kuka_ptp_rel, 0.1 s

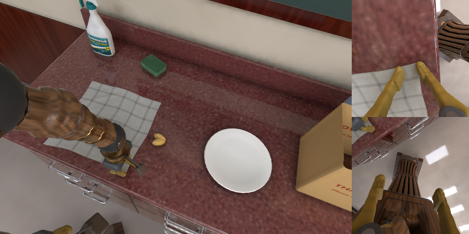R joints 154 2 58 113 -29 -57 71, 297 18 1144, 0 -1 -100, 0 -100 1, 100. L joints 128 -10 -9 113 43 -19 99, 419 246 896, 1 1 -100, -67 -74 -1, 26. Torso joints 444. Camera 444 -20 1574, 25 47 -85, 92 -39 6

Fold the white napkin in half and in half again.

L: PTP_REL {A1 0.19, A2 -0.05, A3 -0.03, A4 0.12, A5 -0.01, A6 -0.09, A7 0.01}
L: GRIP(26.1)
